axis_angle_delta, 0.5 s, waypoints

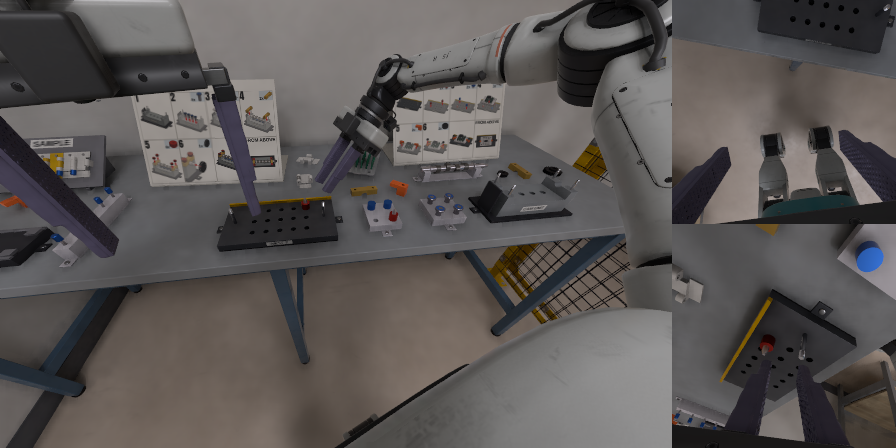R 578 -216 107, 5 60 -80, -99 -6 -10, 31. L 371 30 249, 0 0 -100, 0 -100 0, 128. Base. Head -26 43. Camera 145 -36 405, 66 -32 -68, -44 -90 0

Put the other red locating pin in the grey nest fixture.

right position: -5.0 -6.1 0.8; rotation: -0.46 -0.25 0.85 32.8
left position: 0.0 0.0 0.0
base: 0.0 0.0 0.0
head: 0.2 0.0
